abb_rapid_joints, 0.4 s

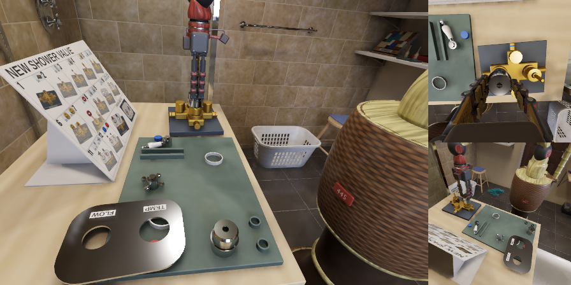R joints 40 25 30 79 0 45 -37, 514 -409 146, 1 0 -100, -6 -100 0, 51. Torso joints 258. Camera 631 310 372, -23 -83 -51, -97 22 8
MoveAbsJ [40.4,25.0,30.1,79.1,0.5,45.4,-37.3], vmax, fine, tool0;
g_MoveTo 51.3;
Set_torso [257.6];

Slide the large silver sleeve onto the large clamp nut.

MoveAbsJ [40.4,25.4,30.3,79.0,0.4,44.9,-37.4], vmax, fine, tool0;
g_MoveTo 45.0;
